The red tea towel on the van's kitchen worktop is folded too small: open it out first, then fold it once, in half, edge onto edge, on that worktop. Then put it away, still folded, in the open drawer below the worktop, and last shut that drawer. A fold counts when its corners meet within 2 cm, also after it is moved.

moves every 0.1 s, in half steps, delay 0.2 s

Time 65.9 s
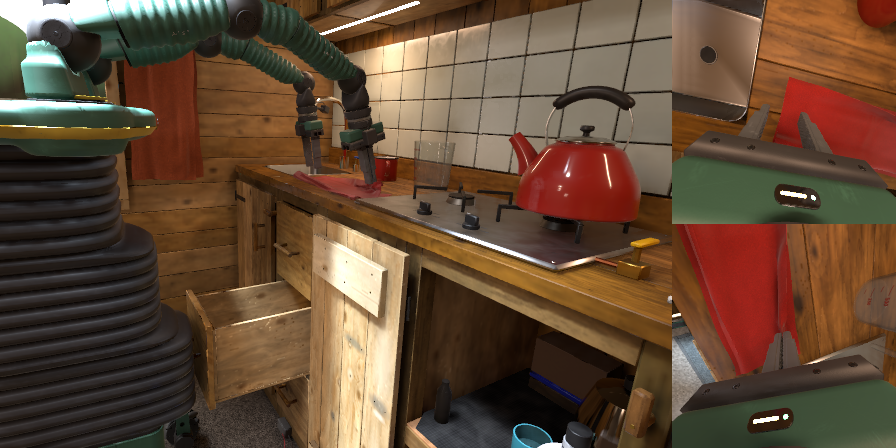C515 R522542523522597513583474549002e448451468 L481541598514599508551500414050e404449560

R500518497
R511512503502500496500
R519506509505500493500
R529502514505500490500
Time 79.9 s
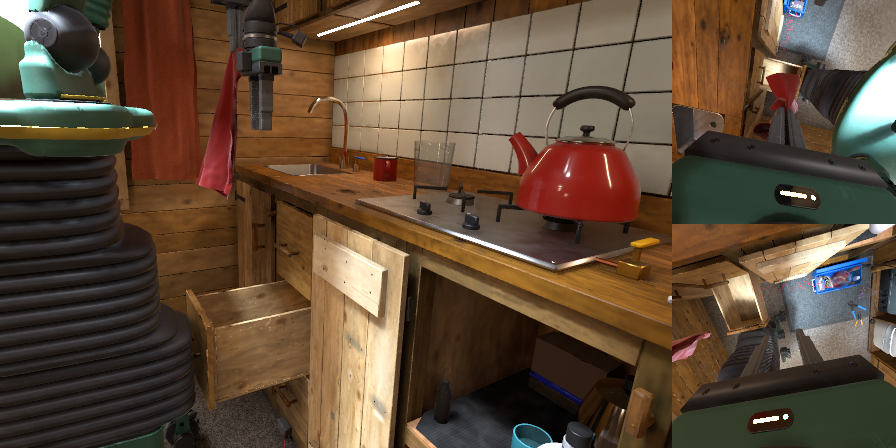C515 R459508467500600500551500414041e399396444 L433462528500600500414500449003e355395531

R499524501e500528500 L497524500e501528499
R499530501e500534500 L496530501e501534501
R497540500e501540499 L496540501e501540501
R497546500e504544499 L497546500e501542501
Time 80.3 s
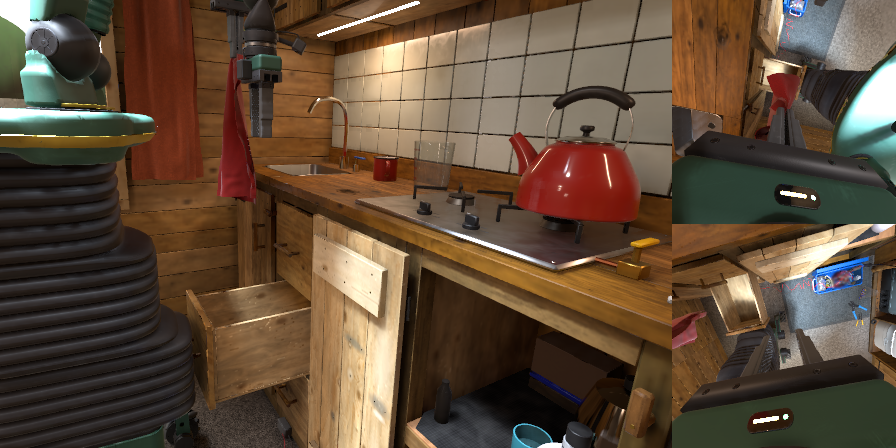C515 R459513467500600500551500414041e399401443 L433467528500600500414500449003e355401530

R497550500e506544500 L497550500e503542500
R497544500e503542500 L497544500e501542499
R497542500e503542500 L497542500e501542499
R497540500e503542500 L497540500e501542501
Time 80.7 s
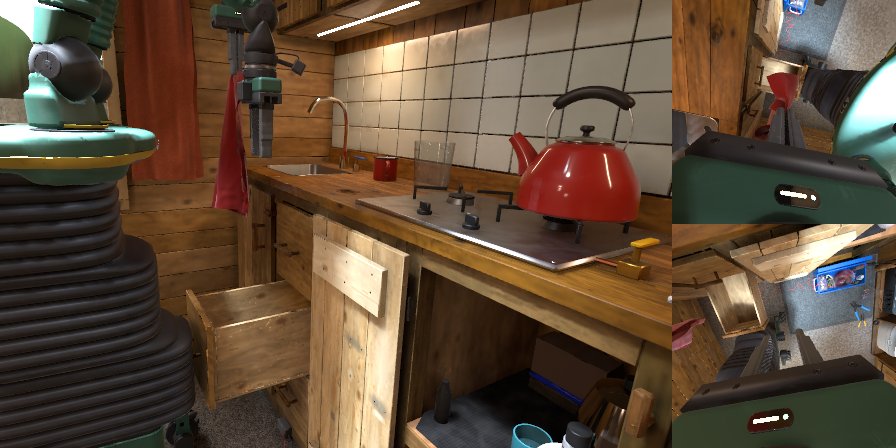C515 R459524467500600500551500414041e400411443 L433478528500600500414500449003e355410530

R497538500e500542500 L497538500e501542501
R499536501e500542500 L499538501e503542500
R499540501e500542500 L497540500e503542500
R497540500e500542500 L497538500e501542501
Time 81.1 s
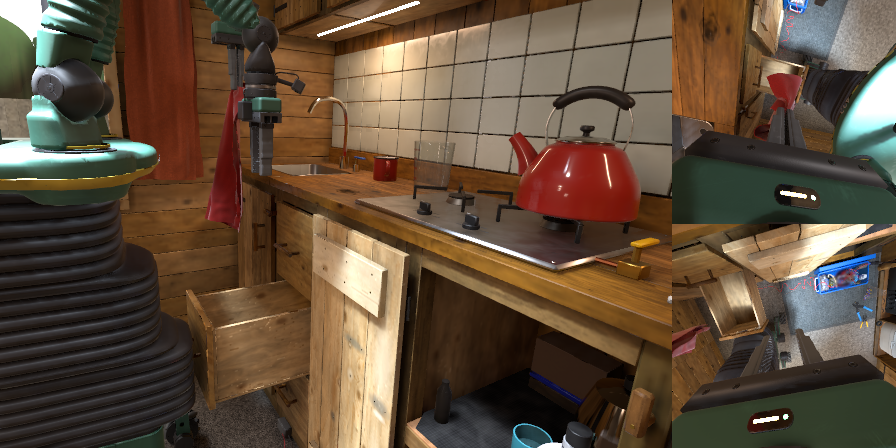C515 R459533467500600500551500414041e400420443 L433487528500600500414500449003e355419530

R497540500e500542500 L496540501e500542500
R497538500e500542500 L496540501e501542499
R497538500e500542500 L497538500e503542500
R499540501e500542500 L497540500e503542500
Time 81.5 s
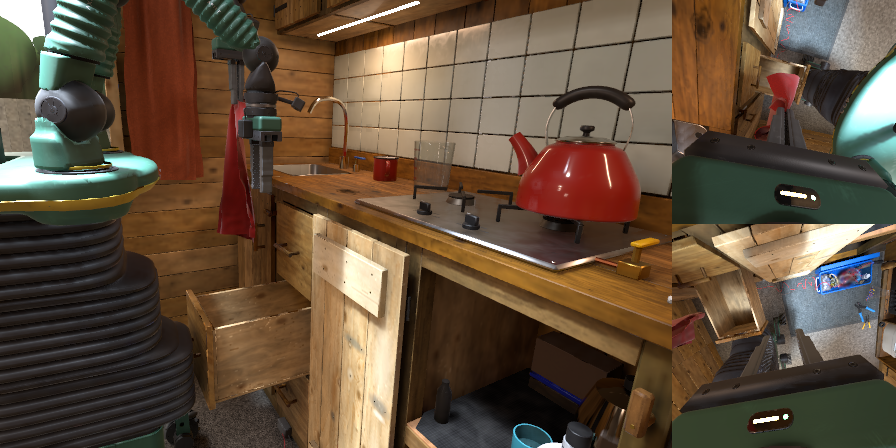C515 R459542467500600500551500414041e400429443 L433496528500600500414500449003e355428530

R499540501e500542500 L497540500e501542501
R497540500e501542499 L497540500e501542501
R497538500e500542500 L499538501e503542500
R497540500e500542500 L497540500e503542500
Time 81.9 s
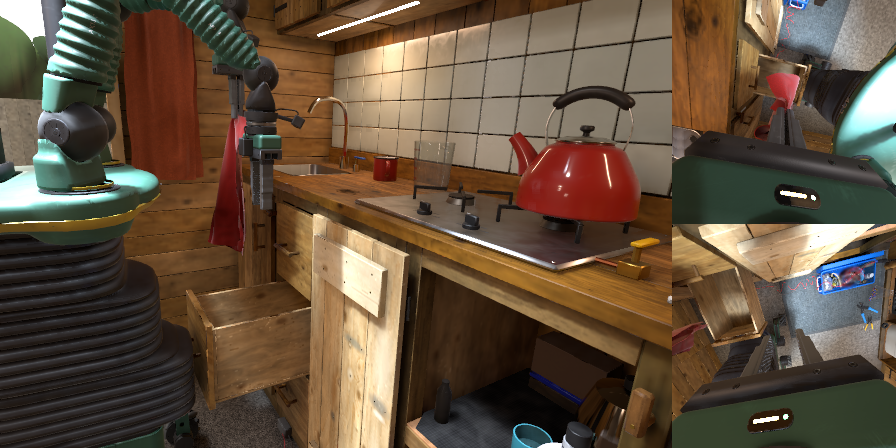C515 R459552467500600500551500414041e400438443 L433506528500600500414500449003e355437531

R499540501e501542499 L497542500e501542499
R497538500e500542500 L497538503e500542500
R497540500e500542500 L497538500e501542501
R497540500e500542500 L497540500e501542501
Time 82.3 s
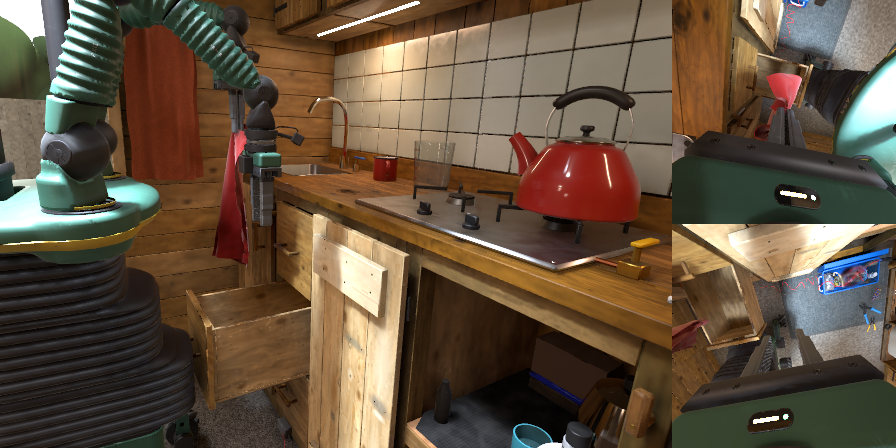C515 R459560467500600500551500414041e400447443 L433514528500600500414500449003e355446530

R500540500e501542499 L497542500e503542500
R499538501e500542500 L499540501e503542500
R497540500e500542500 L497540500e503542500
R497538500e500542500 L497538500e500542500
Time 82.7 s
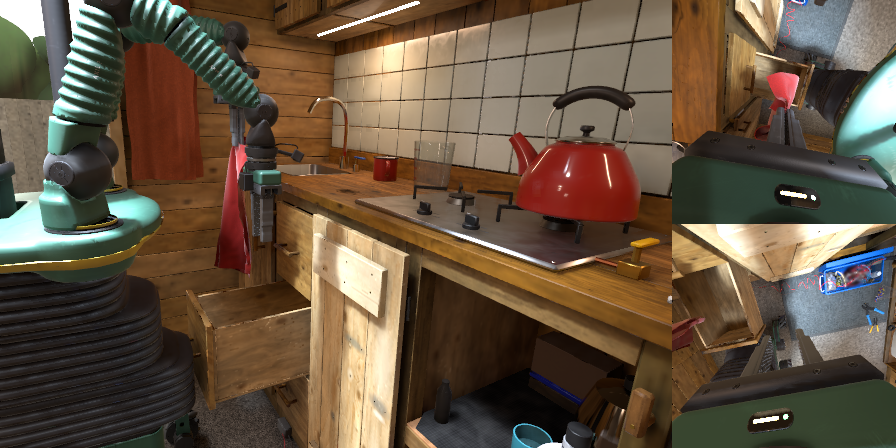C515 R459569467500600500551500414041e400456443 L433523528500600500414500449003e355455531

R497538500e500542500 L497538500e500542500
R499534501e497542500 L497534500e503542500
R499528501e494540500 L497528500e503542500
R500520500e494532500 L499520501e503534500
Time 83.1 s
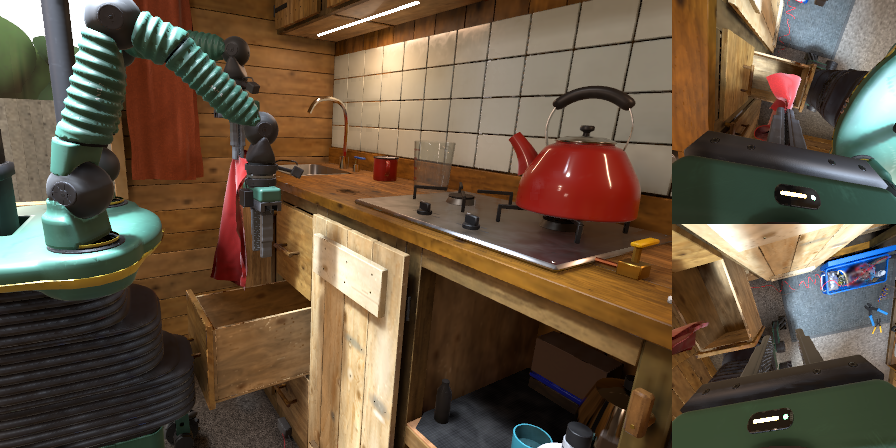C515 R459578467500600500551500414041e399465443 L433532527500600500414500449003e355464530

R499512499e499518499 L497512500e503518500
R497504500
hold
hold
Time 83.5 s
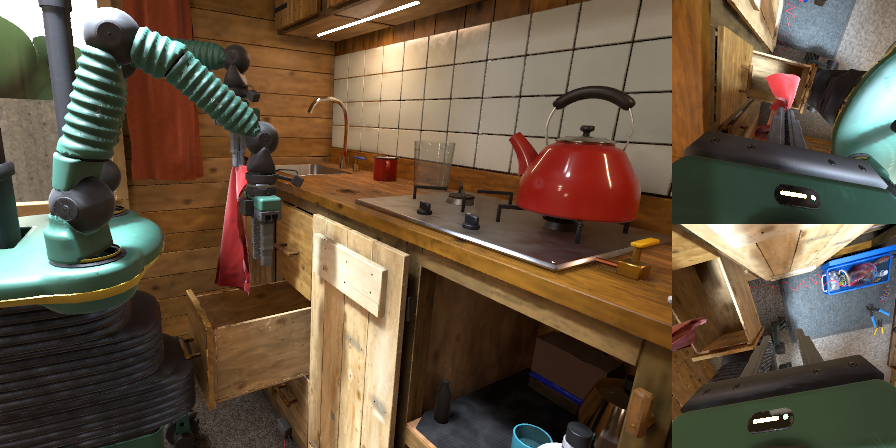C515 R459580467500600500551500414041e399469443 L433534527500600500414500449003e355469530

hold
hold
hold
hold
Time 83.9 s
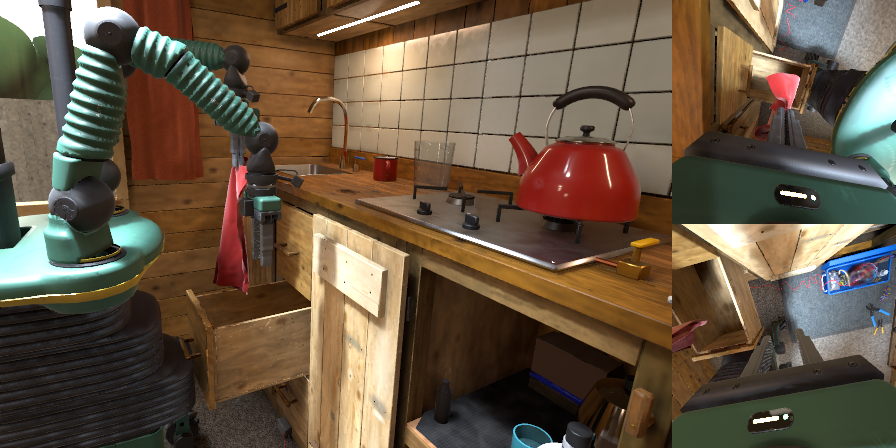C515 R459581467500600500551500414041e399469443 L433534527500600500414500449003e355468530

hold
hold
L505526485500522500500
L511552468500542500500
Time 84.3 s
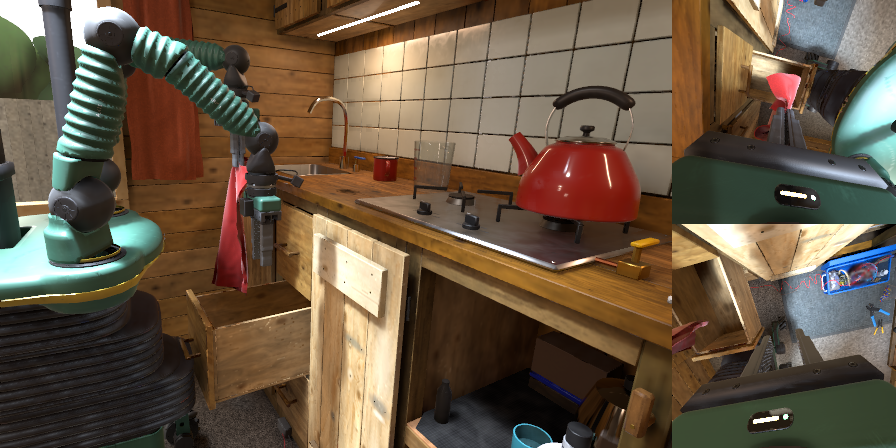C515 R459581467500600500551500414041e399469443 L433535527500600500413500450003e355468530

L511566465500544500500
L508568471499534499500
L498572480499520499500
L489576485
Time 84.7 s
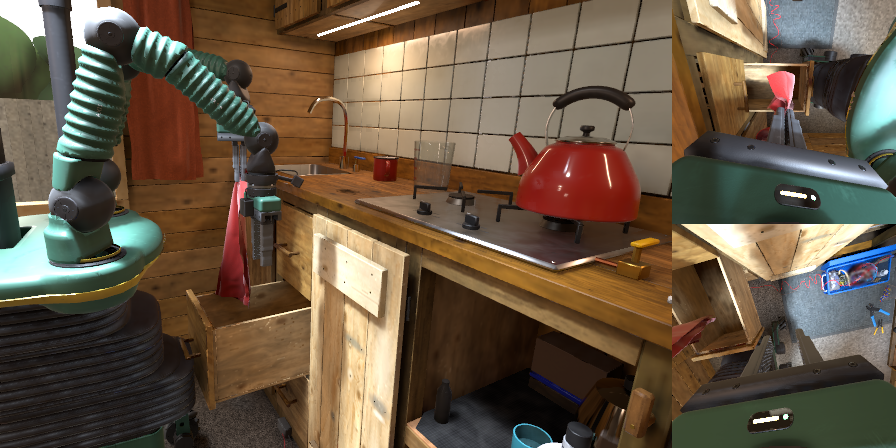C515 R459581467500600500551500414041e399469443 L436550520500600500403500477003e359469530

L479580486
L471584483
L464580482
L461572481
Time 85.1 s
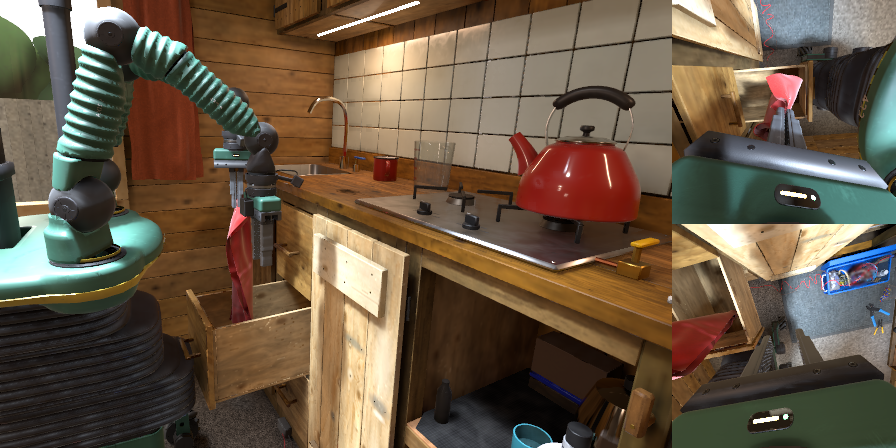C515 R459581467500600500551500414041e399469443 L432565517500600500402500478003e360470530

L461562481
L463554480
L460546477e504502507
L459542476e502502511
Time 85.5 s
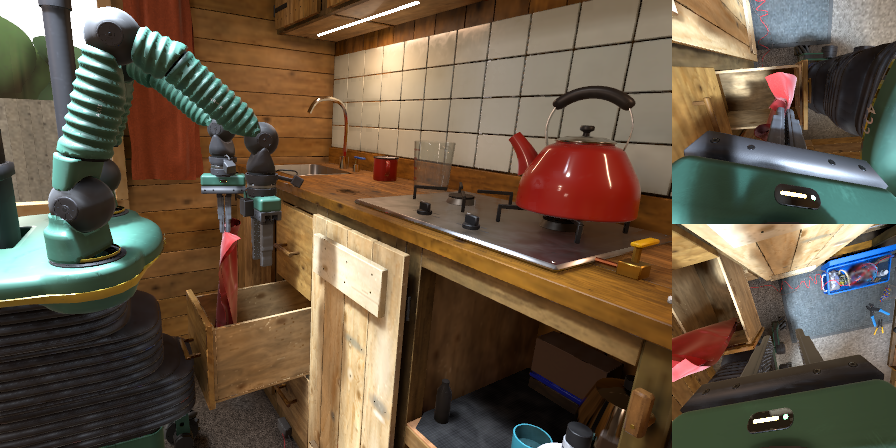C515 R459581467500600500551500414041e399469443 L424580513500600500402500478003e360470529

L457536477e500500506
L458530479e499500501
L472516485e500500503
hold
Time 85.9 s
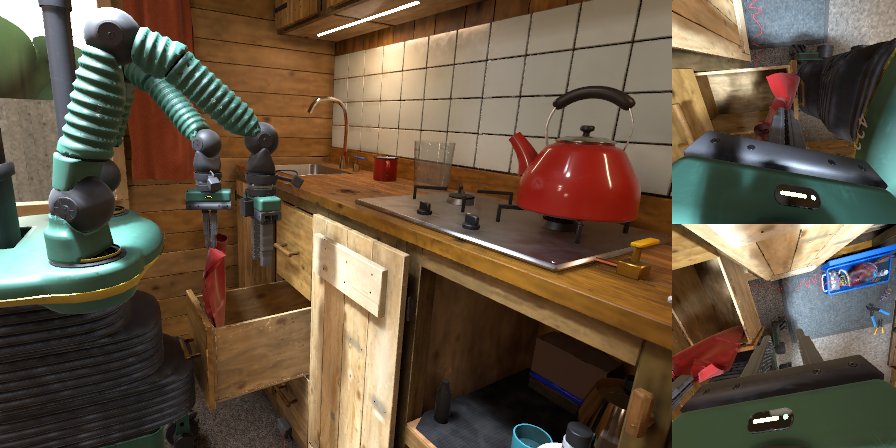C515 R459581467500600500551500414041e399469443 L416588508500600500402500478003e360470530

hold
hold
hold
hold
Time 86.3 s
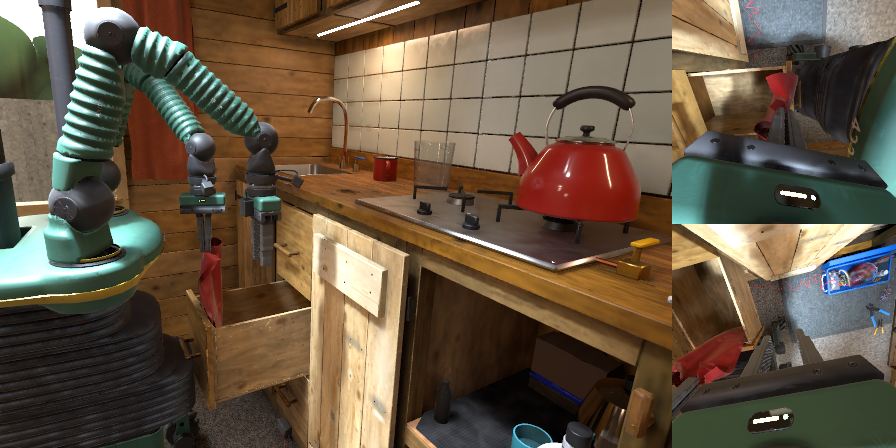C515 R459581467500600500551500414041e399469443 L415589507500600500402500478003e360470530

L499498501
hold
L500498500
hold
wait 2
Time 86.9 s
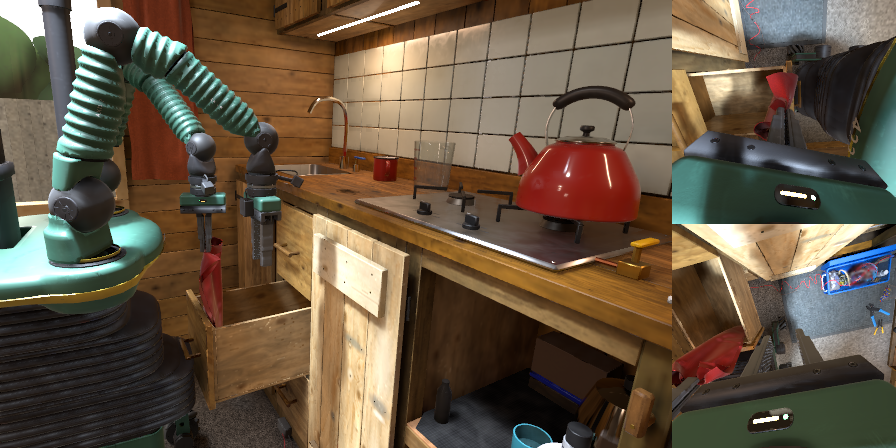C515 R459581467500600500551500414041e399469443 L415589507500600500402500478003e360470530

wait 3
Le505502512
hold
Le509504522
L500506503
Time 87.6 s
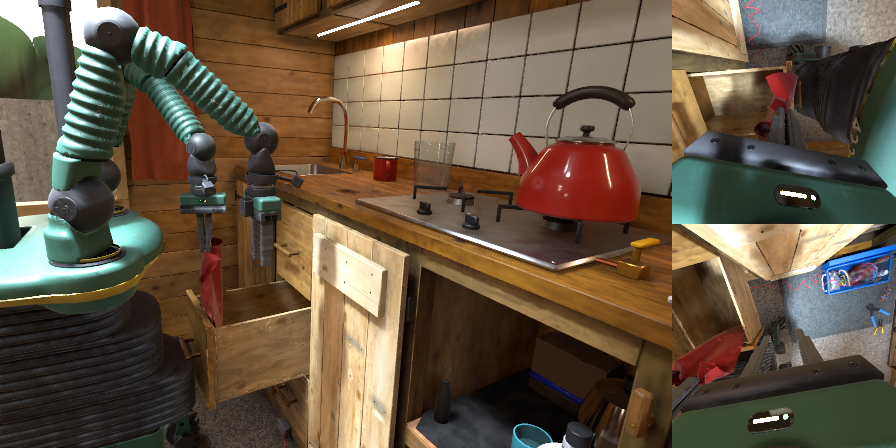C515 R459581467500600500551500414041e399469443 L415589507500600500402500478003e360470532

L507522505
L514538506500498500500
L519544509500494500500
L522546512499494499500
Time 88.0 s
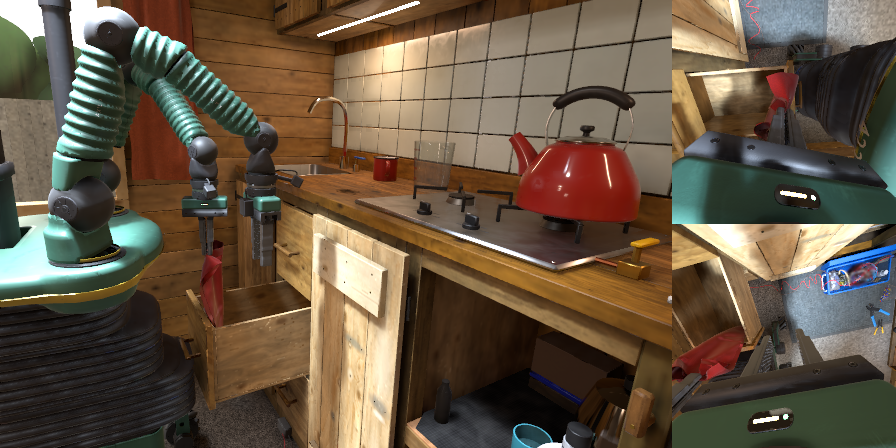C515 R459581467500600500551500414041e399469443 L417594508500600500403500477003e366472535

L526548517502494496500
L530550521503492494500
L533554524505490490500
L536556530505488487500
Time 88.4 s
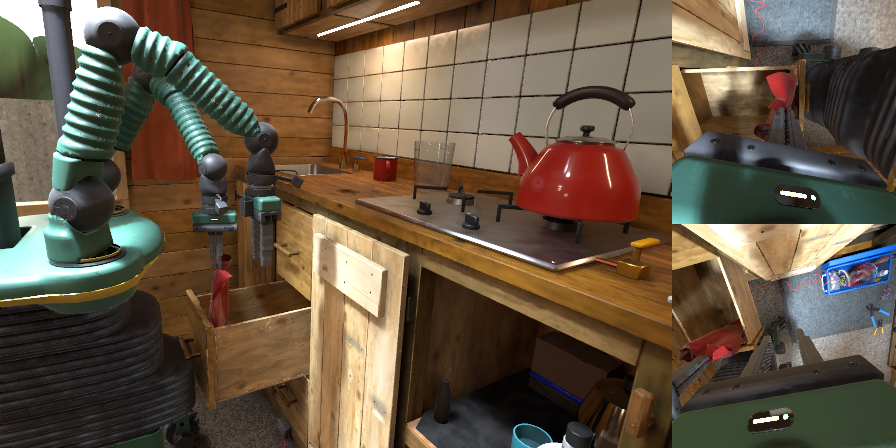C515 R459581467500600500551500414041e399469443 L422605512501600500404501472003e376478537

L540556534506486483500
L544556539508486482500
L548560543509484481500
L542550540509486481500
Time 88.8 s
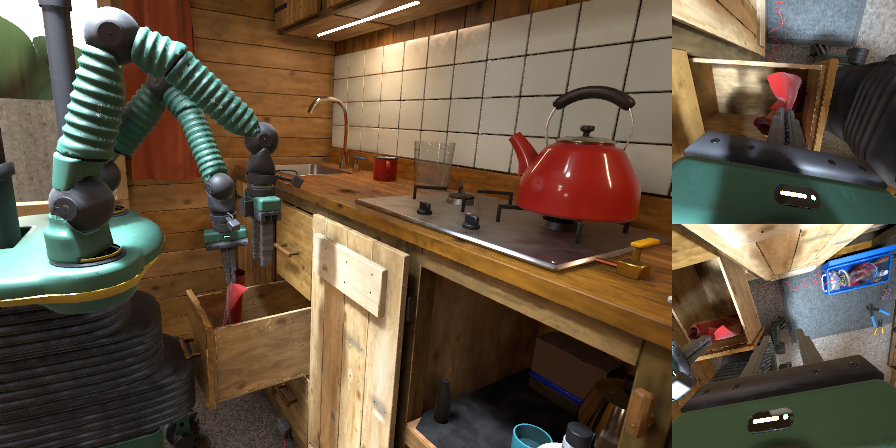C515 R459581467500600500551500414041e399469443 L431617519510599505408511463003e385484533

L525526524
hold
hold
hold
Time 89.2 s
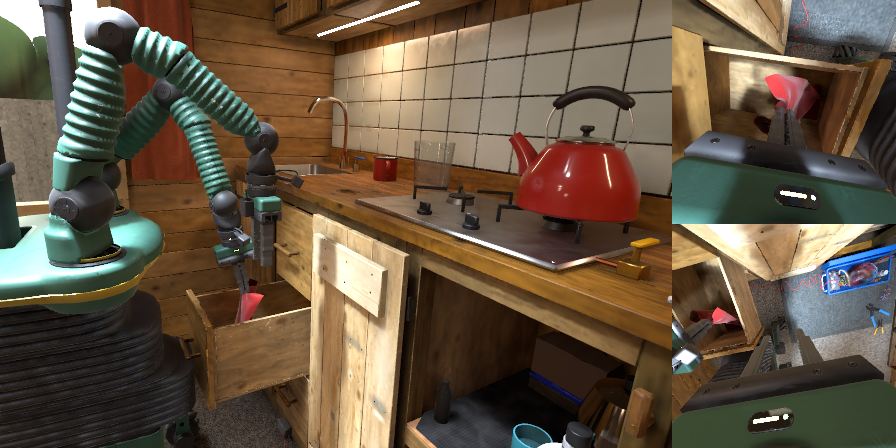C515 R459581467500600500551500414041e399469443 L437625524518598510411520458003e390488526

hold
hold
hold
hold
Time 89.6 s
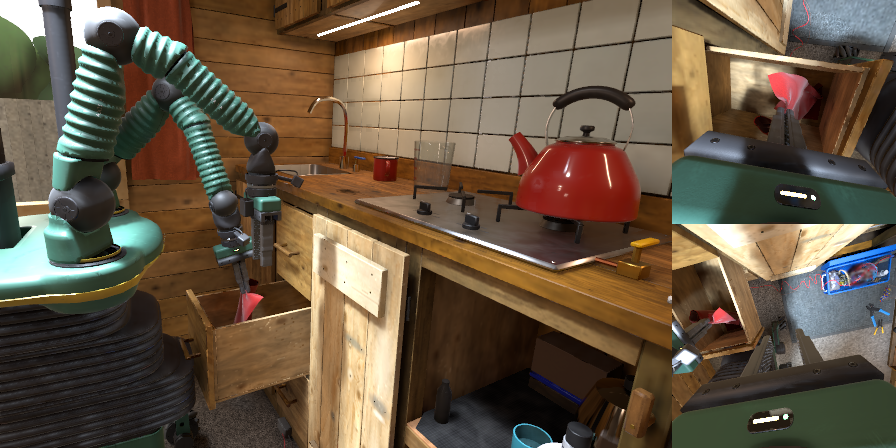C515 R459581467500600500551500414041e399469443 L437625524518598510411520458003e390488526

hold
hold
hold
hold
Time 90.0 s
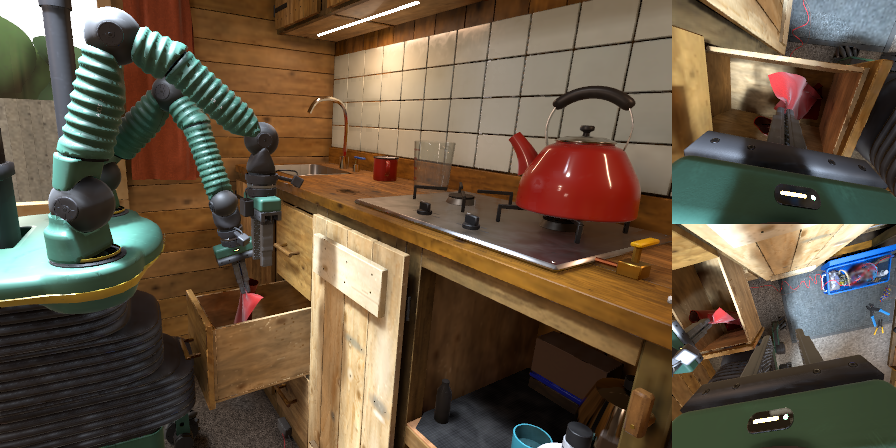C515 R459581467500600500551500414041e399469443 L437625524518598510411520458003e390488526

hold
hold
hold
Le504502516
Le504504531
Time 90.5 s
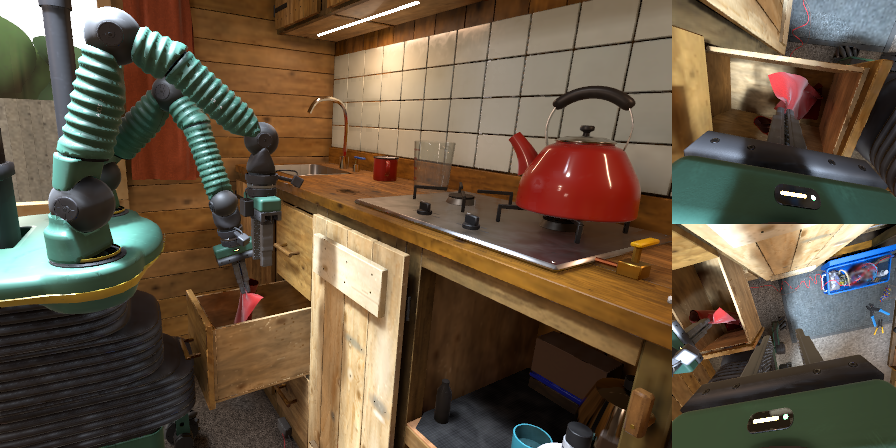C515 R459581467500600500551500414041e399469443 L437625524518598510411520458003e390488526

Le506506538
Le505508541
L500502503e508512541
L519522518503496492500e519524509
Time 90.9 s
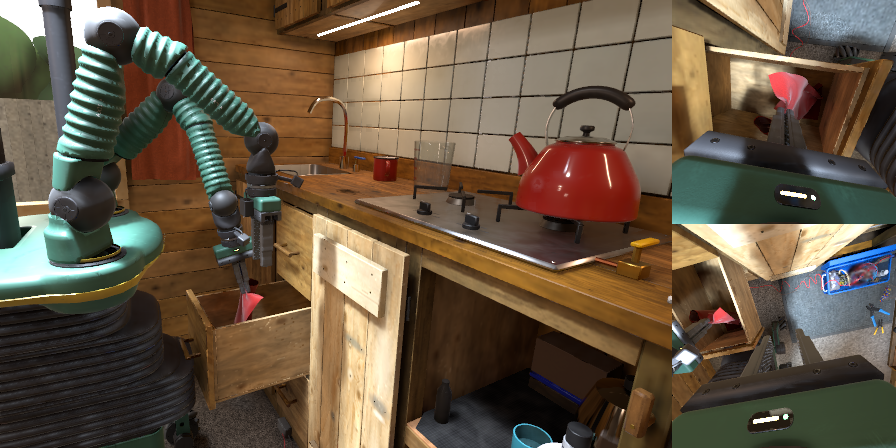C515 R459581467500600500551500414041e399469443 L437624524518598510411520458003e391489534

L542546537506494483500e535536465
L552560545509494481500e542548439
L553560546511494479500e544558462
L552558545512494478500
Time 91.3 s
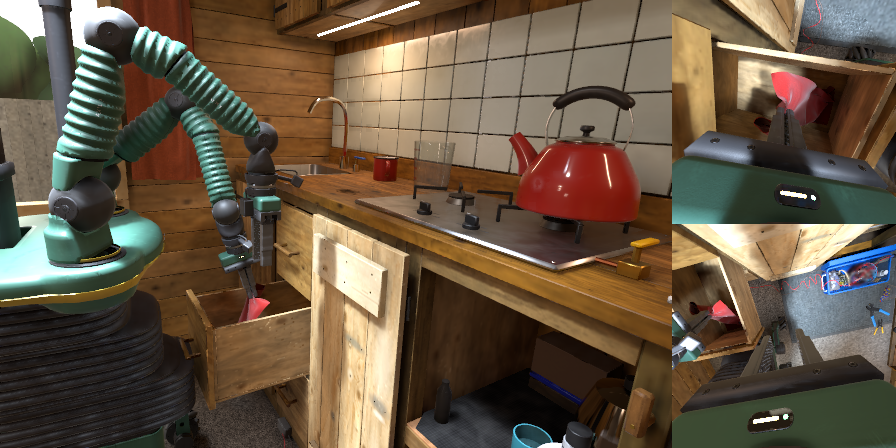C515 R459581467500600500551500414041e399469443 L446635531527595516416531456003e397496530

L552558542509496478500
L552558539508496479500
L551556537508496479500
L547554536509498478500
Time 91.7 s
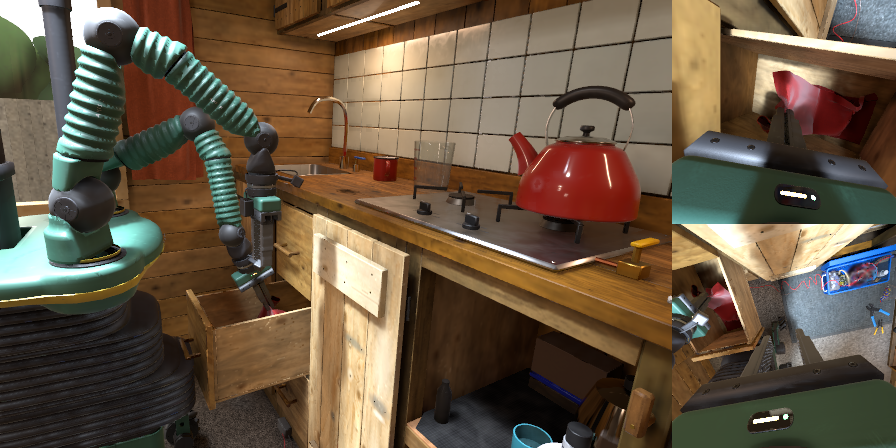C515 R459581467500600500551500414041e399469443 L456647539538590523422544456003e406511534

L545554534511498479500
L544556533509498481500
L544556533511500482500
L543554531511500482500e512582495
